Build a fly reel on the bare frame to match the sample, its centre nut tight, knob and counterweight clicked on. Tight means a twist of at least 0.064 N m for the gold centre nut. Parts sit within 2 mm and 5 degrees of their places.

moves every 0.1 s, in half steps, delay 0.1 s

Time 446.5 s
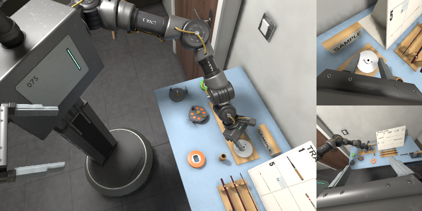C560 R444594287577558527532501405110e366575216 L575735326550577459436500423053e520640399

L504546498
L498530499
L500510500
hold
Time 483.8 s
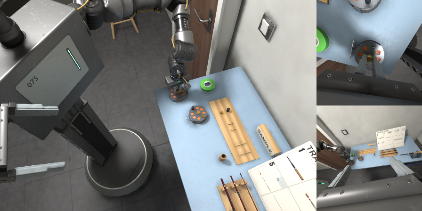C560 R444594287577558527532501405110e366575216 L503740405500600500403500476017e509642459

L498504499500618500500
L497504500500618500500
L497504500500618500500e505492496
L497504500500610500500
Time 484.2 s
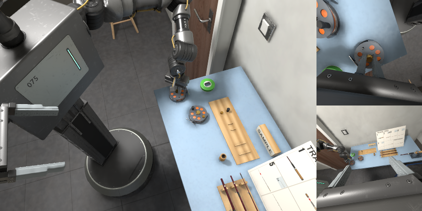C560 R444594287577558527532501405110e366575216 L503740405500600500417500557017e509642459

L499504502500570500500
L499504502500530500500
hold
hold
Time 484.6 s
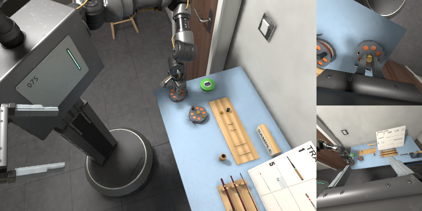C560 R444594287577558527532501405110e366575216 L503740405500600500457500590017e510641458

L500502500500500500514
L500498500500494500510
L500498500500456500500
L500498500500412500500
L500500500500390500500
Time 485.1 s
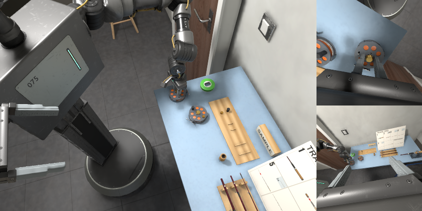C560 R444594287577558527532501405110e366575216 L503740405500600500447500585027e510641458

L500500500500388500500
L498500499500386500500e500502500
L500500500500386500500
L500500500500386500500
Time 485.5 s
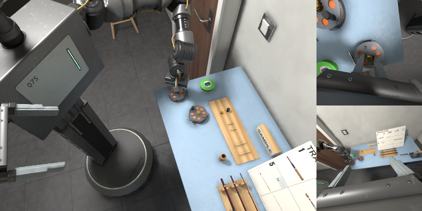C560 R444594287577558527532501405110e366575216 L503740405500600500402500520027e509642459

L499500502500386500500
L500500500500384500500
L500500500500386500500
L500500500500384500500e500500500
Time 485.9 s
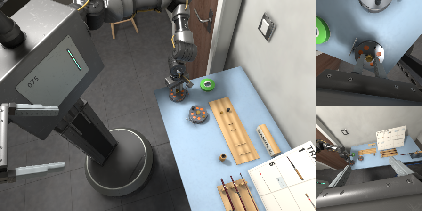C560 R444594287577558527532501405110e366575216 L503740405500600500418500443027e508643459

L499500502500386500500
L500500500500386500500
L500500500500384500500
L500500500500386500500
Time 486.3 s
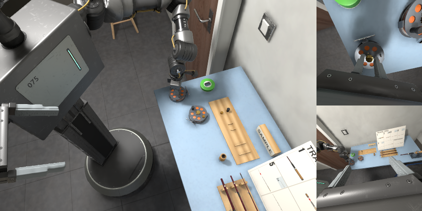C560 R444594287577558527532501405110e366575216 L503740405500600500486500401027e508644460

L500500500500386500500
L500500500500386500500e500500500
L500500500502386501500
L498500499500388500500
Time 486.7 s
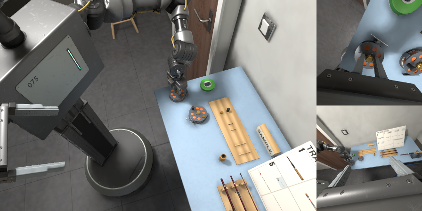C560 R444594287577558527532501405110e366575216 L503740405500600500564500423027e507645460

L498500499500388500500
L500500500500384500500
L500500500500394500500
L500500500500430500500
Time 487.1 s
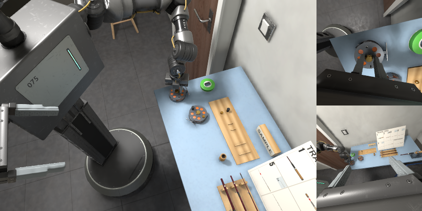C560 R444594287577558527532501405110e366575216 L503740404500600500600500493027e507646460

L500500500500472500500
hold
hold
L500498500500500500473
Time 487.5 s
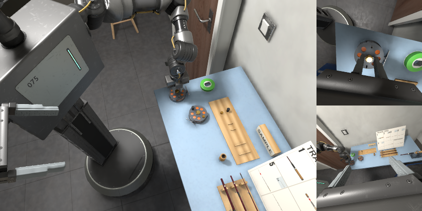C560 R444594287577558527532501405110e366575216 L503740404500600500597500525027e506647460

hold
hold
hold
hold
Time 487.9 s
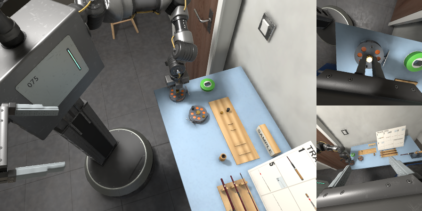C560 R444594287577558527532501405110e366575216 L503740404500600500597500525017e506647460

hold
L500500500500502500500
L500502500500506500500
L500504500500516500500
L500506500500540500500e504494498
L500506500500566500500
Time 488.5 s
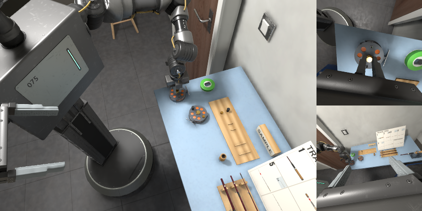C560 R444594287577558527532501405110e366575216 L503740404500600500598500520017e506647460

L500506500500590500500
L500506500500608500500
L500506500500616500500
L500506500500618500500
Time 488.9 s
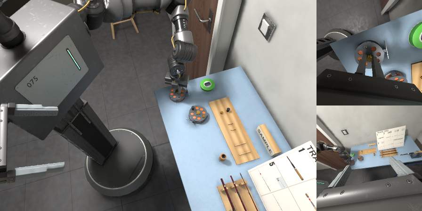C560 R444594287577558527532501405110e366575216 L503740404500600500592500462017e507646460

L500506500500618500500e504494498
L500506500500618500500
L500506500500616500500
L500506500500618500500
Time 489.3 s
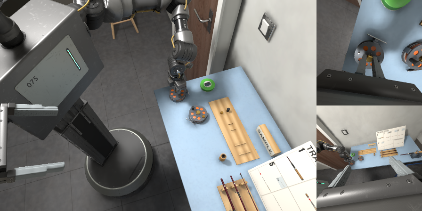C560 R444594287577558527532501405110e366575216 L503740404500600500533500406017e508644460

L500506500500618500500
L500506500500618500500e504496495
L500506500500618500500
L500506500500618500500
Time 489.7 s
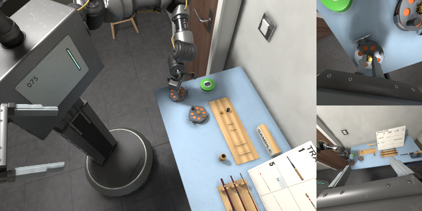C560 R444594287577558527532501405110e366575216 L503740404500600500452500412017e508644459

L500506500500618500500
L500506500500620500500e505494494
L500506500500620500500
L500506500500618500500
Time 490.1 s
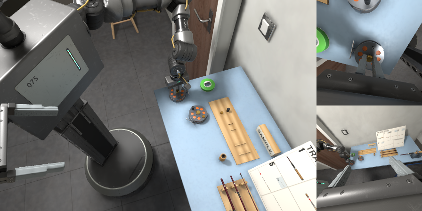C560 R444594287577558527532501405110e366575216 L503740404500600500403500476017e509642459

L500506500500618500500
L500506500500618500500
L500506500500618500500
L500506500500610500500e506494492
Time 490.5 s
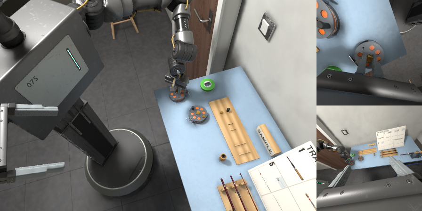C560 R444594287577558527532501405110e366575216 L503740404500600500418500557017e509641458

L500506500500570500500
L500506500500530500500
hold
hold
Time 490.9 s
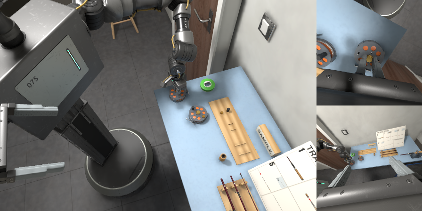C560 R444594287577558527532501405110e366575216 L503740404500600500457500590017e510640458

L500504500500500500515
L500500500500492500510
L500500500500456500500
L500500500500416500500
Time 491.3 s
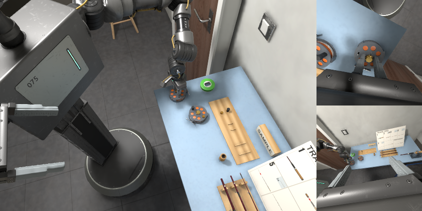C560 R444594287577558527532501405110e366575216 L503740405500600500456500590031e510640458

L499500502500396500500
L500500500500392500500
L500500500500390500500
L500500500500390500500e500500500
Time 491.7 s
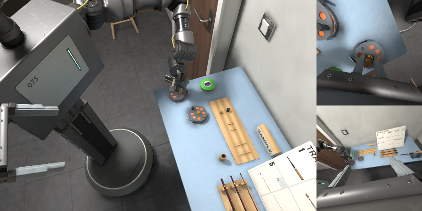C560 R444594287577558527532501405110e366575216 L503740405500600500410500543027e509642458

L500500500500388500500
L500500500500390500500
L500500500500390500500
L500500500500390500500
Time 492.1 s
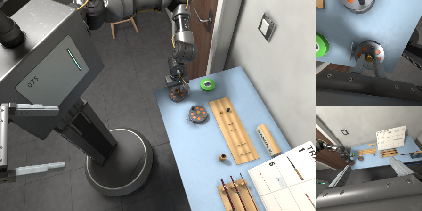C560 R444594287577558527532501405110e366575216 L503740405500600500406500465027e509642459

L500500500500390500500
L500500500500390500500
L500500500500390500500e500500500
L499500502500390500500
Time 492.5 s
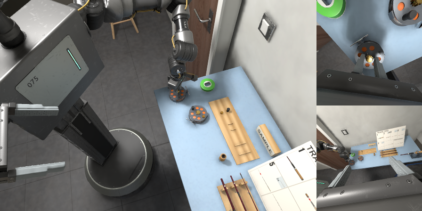C560 R444594287577558527532501405110e366575216 L504740405500600500458500409027e508644459

L500498500500390500500
L498500499502390501500
L500500500500392500500
L500500500500390500500
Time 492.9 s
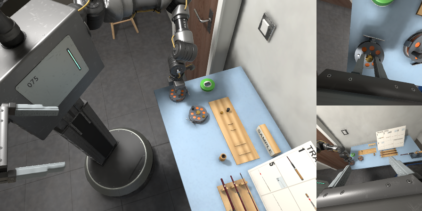C560 R444594287577558527532501405110e366575216 L503740405500600500535500406027e508644460

L500500500500390500500e500500500
L500500500500390500500
L500500500500390500500
L500500500500390500500
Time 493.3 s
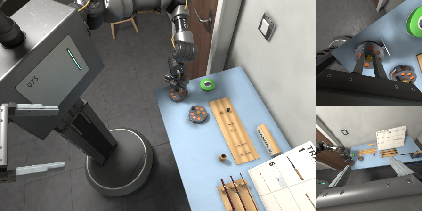C560 R444594287577558527532501405110e366575216 L504740405500600500591500459027e507645460

L500500500500392500500
L499500502500398500500
L500500500500432500500
hold
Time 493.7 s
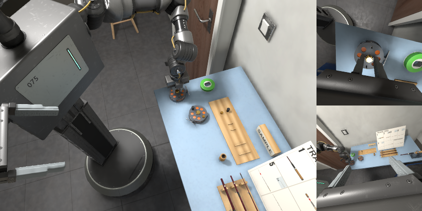C560 R444594287577558527532501405110e366575216 L504740405500600500594500534027e506647460

hold
L500500500500500500500
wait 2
L500500500500500500473
hold
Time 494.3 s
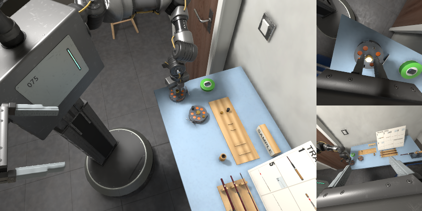C560 R444594287577558527532501405110e366575216 L504740405500600500589500545027e506647460

hold
hold
L500500500500504500500
L500502500500516500500
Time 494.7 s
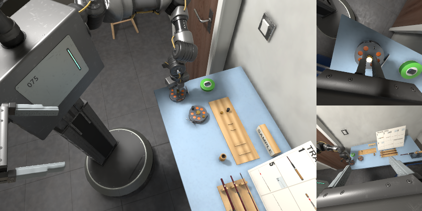C560 R444594287577558527532501405110e366575216 L504740405500600500589500545017e506647460

L500504500500534500500e504494498
L500504500500568500500
L500504500500598500500
L500504500500614500500
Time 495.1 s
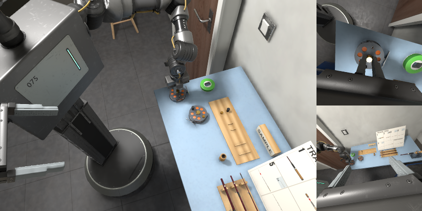C560 R444594287577558527532501405110e366575216 L504740405500600500598500521017e507646460

L500504500500618500500
L500504500500618500500
L500504500500616500500e505492496
L499504502500616500500
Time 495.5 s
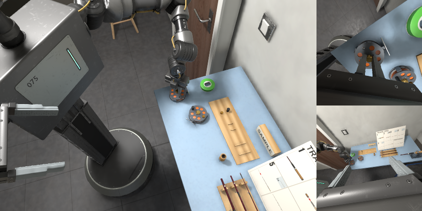C560 R444594287577558527532501405110e366575216 L504740405500600500582500443017e507646460

L500504500500618500500
L499504502500620500500
L499504502500618500500
L499504502500618500500
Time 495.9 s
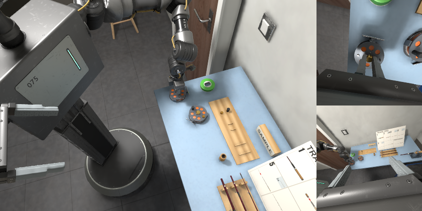C560 R444594287577558527532501405110e366575216 L504740405500600500513500401017e508644460

L500504500500618500500e506494492
L500504500500618500500
L500504500500620500500
L499504502500618500500
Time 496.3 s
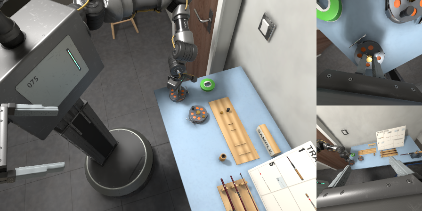C560 R444594287577558527532501405110e366575216 L504740405500600500435500424017e509643459

L499504502500618500500
L499504502500616500500e504494495
L499504502500618500500
L500504500500618500500
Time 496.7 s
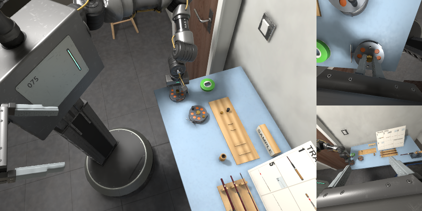C560 R444594287577558527532501405110e366575216 L504740405500600500400500497017e509642459

L500504500500618500500
L500504500500618500500
L500504500500610500500e506492492
L500504500500572500500
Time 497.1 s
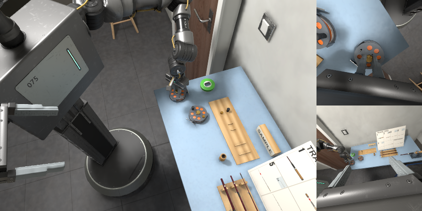C560 R444594287577558527532501405110e366575216 L504740405500600500431500573017e510641458

hold
L500504500500506500500
hold
hold
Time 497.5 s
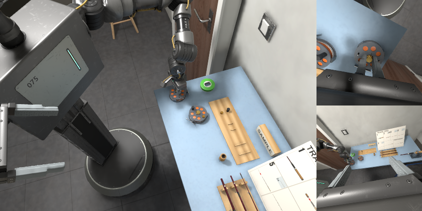C560 R444594287577558527532501405110e366575216 L504740405500600500457500590017e510640457

L500502500500500500515
L500500500500492500510
L502500501500456500500
L500500500500416500500
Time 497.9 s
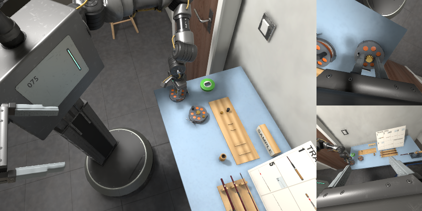C560 R444594287577558527532501405110e366575216 L504740405500600500453500588027e510640457

L500500500500396500500
L499500502500392500500
L500498500500390500500
L500500500500390500500
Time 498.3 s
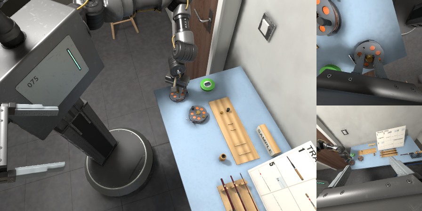C560 R444594287577558527532501405110e366575216 L504740405500600500406500534027e509642458

L500500500500390500500e500500500
L500500500500390500500
L500500500500390500500
L500500500500392500500
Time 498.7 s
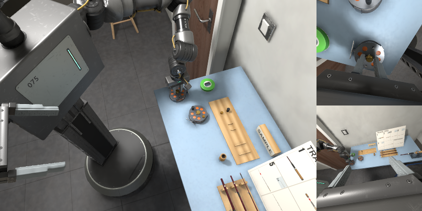C560 R444594287577558527532501405110e366575216 L504740405500600500410500456027e509642459

L500500500500392500500
L499500502500390500500
L500500500500390500500e500500500
L500500500500390500500
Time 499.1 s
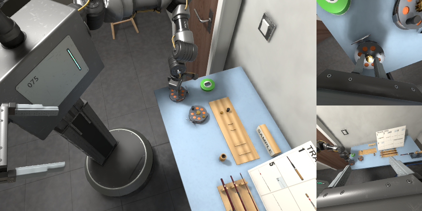C560 R444594287577558527532501405110e366575216 L504740405500600500467499406027e508644460

L500500500500390500500
L500500500502390501500
L498500499502392501500
L500500500500390500500
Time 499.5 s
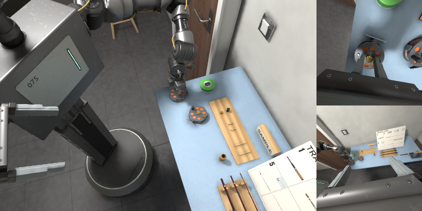C560 R444594287577558527532501405110e366575216 L504740405500600500543500410027e508644460

L500500500500390500500
L500500500500390500500e500500500
L500500500500390500500
L500500500500390500500
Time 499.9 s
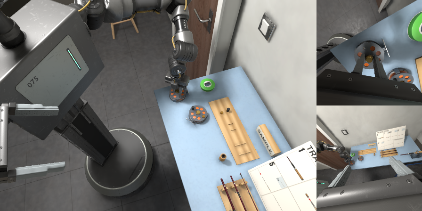C560 R444594287577558527532501405110e366575216 L504740405500600500594500467027e507645460

L500500500500390500500
L500500500500396500500
L499500502500436500500
L500498500500474500500
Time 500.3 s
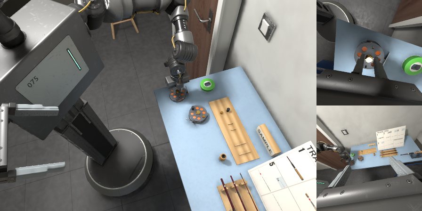C560 R444594287577558527532501405110e366575216 L504740405500600500592500539027e506647460

hold
hold
L498500499500502500473
hold
hold
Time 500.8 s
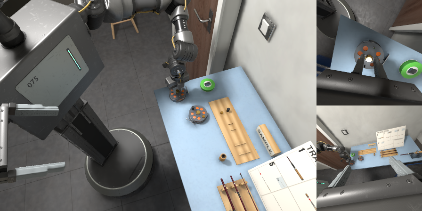C560 R444594287577558527532501405110e366575216 L504740405500600500590500544027e506647460

hold
L500500500500502500500
L500502500500514500500
L500504500500532500500
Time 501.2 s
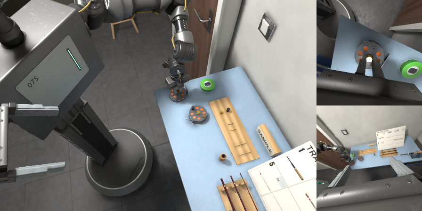C560 R444594287577558527532501405110e366575216 L504740405500600500591500542017e506647460

L500504500500564500500e504494498
L500504500500596500500
L500504500500614500500
L500506500500618500500
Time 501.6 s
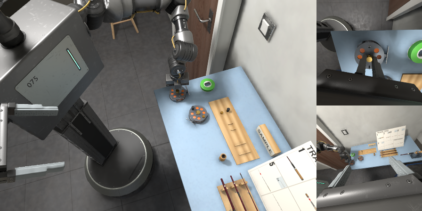C560 R444594287577558527532501405110e366575216 L504740405500600500600500491017e507646460

L500506500500618500500
L500506500500618500500e505494496
L500506500500616500500
L500506500500616500500
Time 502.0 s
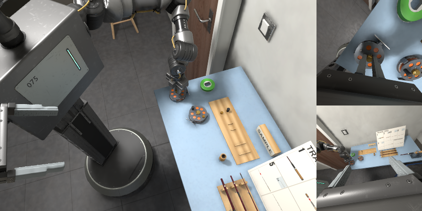C560 R444594287577558527532501405110e366575216 L504740405500600500560500420017e507645460

L500506500500618500500
L500506500500618500500
L500506500500620500500e504494498
L500506500500618500500
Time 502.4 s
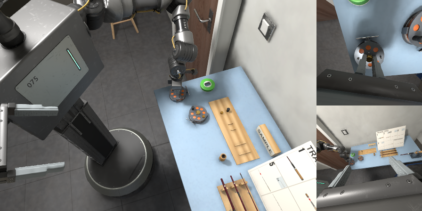C560 R444594287577558527532501405110e366575216 L504740405500600500481500402017e508644459

L500506500500618500500
L500506500500618500500
L500506500500620500500
L500506500500618500500e504494498
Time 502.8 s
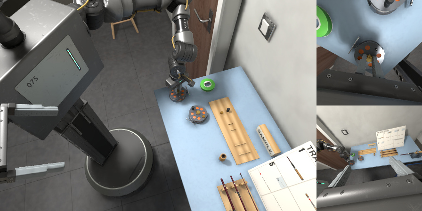C560 R444594287577558527532501405110e366575216 L504740405500600500415500448017e509643459

L500506500500618500500
L500506500500616500500
L500506500500618500500
L500506500500616500500e505494496
